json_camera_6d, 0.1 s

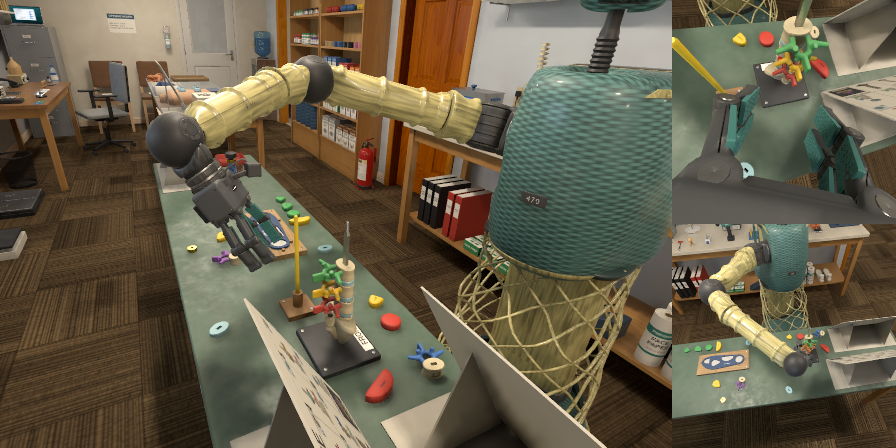R -132 43 694, 54 77 35, -3 44 -90, 65. Base. Camera 1316, 3 -90 -44
{"arm": {"position": [-0.132, 0.043, 0.694], "rotation": [0.843, -0.472, -0.259, -0.033, 0.436, -0.900], "gripper": 0.065}, "base": [0.000, 0.000, 0.000]}

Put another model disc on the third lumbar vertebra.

{"arm": {"position": [-0.175, 0.067, 0.718], "rotation": [0.815, -0.377, -0.439, -0.278, 0.410, -0.869], "gripper": 0.065}, "base": [0.000, 0.000, 0.000]}
